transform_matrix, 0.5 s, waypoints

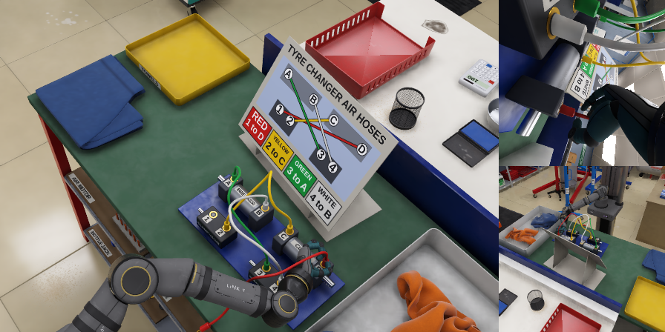R 719 -78 99, 87 -29 -40, 39 90 19, 10, tips 15 23 90, 14 56 91, 5 36 62. Base. Camera 119 -443 1315, 41 45 -80, 77 -63 4
matrix: -0.307 0.388 0.869 0.719 0.319 0.902 -0.290 -0.078 -0.897 0.189 -0.401 0.099; gripper: 0.010; thumb: 0.015 0.023 0.090; index: 0.014 0.056 0.091; middle: 0.005 0.036 0.062
base: 0.000 0.000 0.000

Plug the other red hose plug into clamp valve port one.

matrix: -0.331 0.379 0.864 0.694 0.290 0.912 -0.289 -0.073 -0.898 0.155 -0.411 0.103; thumb: 0.014 0.023 0.090; index: 0.014 0.055 0.091; middle: 0.005 0.037 0.062
